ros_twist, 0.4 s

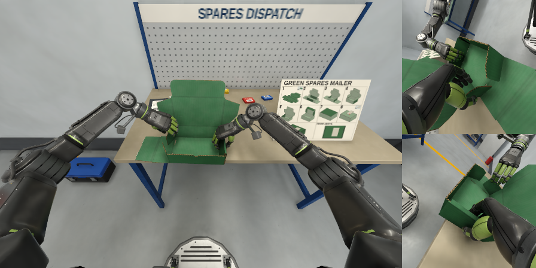R 511 -100 36, -1 3 -100, 1 100 3, 17, tips 15 31 125, 21 63 125, 4 63 125, -13 61 122, -27 60 109. L 560 155 82, 35 -16 -92, 33 94 -3, 35, tips 15 -22 124, 21 -71 126, 4 -72 125, -12 -72 122, -27 -74 109. Base. Head 0 45. Camera 106 1 532, 70 0 -71, 0 -100 0

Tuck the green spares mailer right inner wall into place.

right_twist: {linear: {x: 0.000, y: 0.000, z: 0.000}, angular: {x: 0.00, y: 0.00, z: 0.00}}
right_gripper: {position: 0.015}
right_thumb: {thumb_x: 0.000, thumb_y: 0.000, thumb_z: 0.000}
right_index: {index_x: 0.000, index_y: 0.000, index_z: 0.000}
right_middle: {middle_x: 0.000, middle_y: 0.000, middle_z: 0.000}
right_ring: {ring_x: 0.000, ring_y: 0.000, ring_z: 0.000}
right_little: {little_x: 0.000, little_y: 0.000, little_z: 0.000}
left_twist: {linear: {x: 0.001, y: 0.001, z: -0.048}, angular: {x: 0.00, y: 0.00, z: 0.00}}
left_gripper: {position: 0.035}
left_thumb: {thumb_x: 0.000, thumb_y: 0.000, thumb_z: 0.000}
left_index: {index_x: 0.000, index_y: 0.000, index_z: 0.000}
left_middle: {middle_x: 0.000, middle_y: 0.000, middle_z: 0.000}
left_ring: {ring_x: 0.000, ring_y: 0.000, ring_z: 0.000}
left_little: {little_x: 0.000, little_y: 0.000, little_z: 0.000}
cmd_vel: {linear: {x: 0.000, y: 0.000}, angular: {z: 0.000}}
head: {pan: 0.00, tilt: 0.00}
